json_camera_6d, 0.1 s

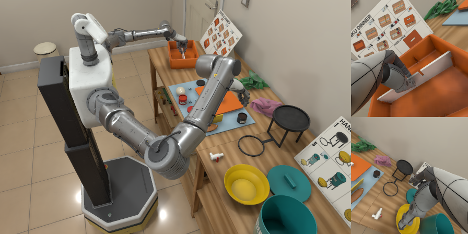R 210 -56 996, -1 70 72, 96 -20 20, 104, tips 9 -10 133, 25 112 135, 7 113 135, -11 113 131. L 55 -490 1872, 8 67 74, -99 14 -1, 0, tips 17 -42 134, 18 -58 135, 7 -48 68, -11 -47 60. Base. Camera 1919, 0 -69 -72
{"right": {"position": [0.210, -0.056, 0.996], "rotation": [-0.280, -0.691, 0.666, 0.960, -0.197, 0.199], "gripper": 0.104, "thumb": [0.009, -0.010, 0.133], "index": [0.025, 0.112, 0.135], "middle": [0.007, 0.113, 0.135], "ring": [-0.011, 0.113, 0.131]}, "left": {"position": [0.055, -0.490, 1.872], "rotation": [0.113, 0.727, -0.677, -0.990, 0.141, -0.014], "gripper": 0.000, "thumb": [0.017, -0.042, 0.134], "index": [0.018, -0.058, 0.135], "middle": [0.007, -0.048, 0.068], "ring": [-0.011, -0.047, 0.060]}, "base": [0.000, 0.000, 0.000]}

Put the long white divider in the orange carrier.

{"right": {"position": [0.210, -0.056, 0.996], "rotation": [-0.280, -0.692, 0.666, 0.960, -0.198, 0.198], "gripper": 0.104, "thumb": [0.009, -0.010, 0.133], "index": [0.025, 0.112, 0.135], "middle": [0.007, 0.113, 0.135], "ring": [-0.011, 0.113, 0.131]}, "left": {"position": [0.055, -0.487, 1.873], "rotation": [0.113, 0.728, -0.677, -0.990, 0.140, -0.014], "gripper": 0.000, "thumb": [0.019, -0.054, 0.130], "index": [0.020, -0.046, 0.131], "middle": [0.007, -0.048, 0.068], "ring": [-0.011, -0.046, 0.060]}, "base": [0.000, 0.000, 0.000]}
